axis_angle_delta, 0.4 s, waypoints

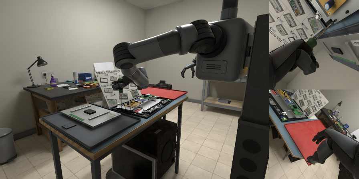R 469 -516 184, 0 0 -100, 84 54 0, 63, tips 16 7 123, 27 86 125, 6 86 125, -16 86 121. L 617 268 172, 30 93 -19, -86 35 37, 0, tips 23 -35 94, 25 -42 69, 6 -39 67, -13 -36 60. Base. Camera -165 803 370, 70 -68 -22, -70 -72 -1

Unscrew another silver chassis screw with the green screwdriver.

right position: 0.1 0.0 0.0; gripper: 6.2; thumb: 0.0 0.1 0.0; index: 0.0 -0.1 0.0; middle: 0.0 0.1 0.0; ring: 0.0 0.0 0.0
left position: -1.9 0.6 -0.3; rotation: 0.02 0.00 1.00 17.7; thumb: -0.1 -0.1 0.0; index: 0.0 0.1 -0.2; middle: 0.0 -0.2 -0.8; ring: 0.0 0.1 -0.2
base: 0.0 0.0 0.0
